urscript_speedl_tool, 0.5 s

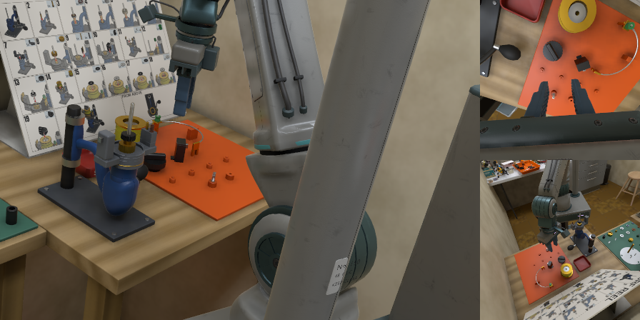R -20 427 1109, 0 100 1, 16 -1 99, 32. Camera 564, 8 42 90, 98 -19 0

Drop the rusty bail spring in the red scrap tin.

speedl(in_tool([0.002, -0.223, -0.081, 0.02, 0.01, 0.68]), a=5)
rq_move(215)
